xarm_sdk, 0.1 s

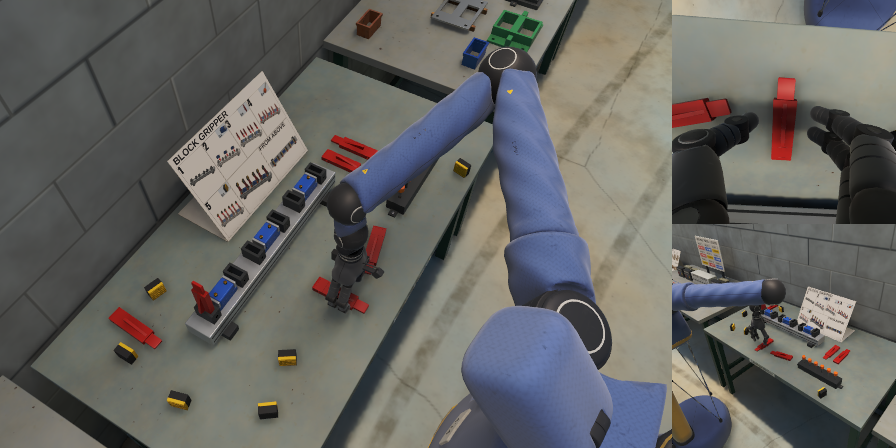R 515 -378 68, -1 -1 -100, 0 100 -1, 67, tips 0 -45 176, 15 44 178, -15 44 178. Base. Camera 198 259 1379, 28 -50 -82, -87 -49 0
arm.set_servo_cartesian([515.0, -378.5, 67.7, -179.7, -0.4, 179.8])
arm.set_gripper_position(373)
arm.move_thumb(0.0, -45.4, 176.4)
arm.move_index(15.2, 43.8, 177.9)
arm.move_middle(-15.2, 43.9, 178.0)
base.move(0.0, 0.0, 0.0)

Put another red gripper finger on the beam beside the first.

arm.set_servo_cartesian([515.4, -378.6, 61.3, -179.7, -0.4, 179.8])
arm.set_gripper_position(347)
arm.move_thumb(0.0, -41.5, 176.4)
arm.move_index(15.2, 39.8, 177.9)
arm.move_middle(-15.2, 39.9, 178.0)
